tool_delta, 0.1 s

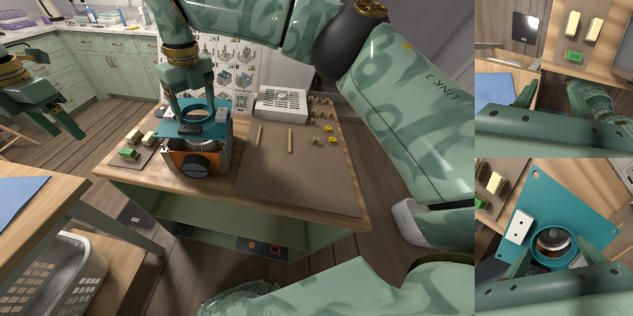R -110 244 367, 1 100 0, 75 -1 67, 85. L -405 248 285, 0 100 0, 98 0 -19, 60. Base. Head -17 50. Camera 1262, 0 77 64, 100 0 0

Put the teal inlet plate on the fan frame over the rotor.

R499500504500500500492 L500500500 B500500500
